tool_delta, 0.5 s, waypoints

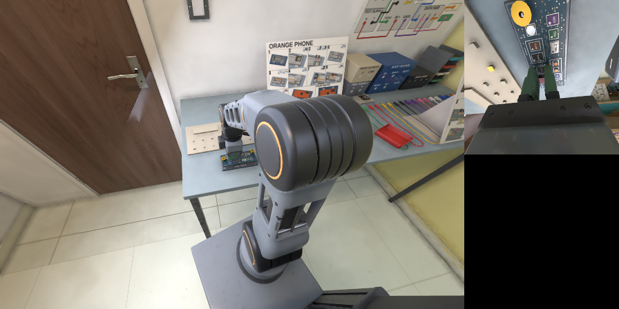R -1 506 418, -1 100 0, 21 1 -98, 13. Base. Head -27 51. Camera 545, 0 77 64, 100 0 0

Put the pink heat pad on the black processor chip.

R500500501500500500504 B500500500 E501499
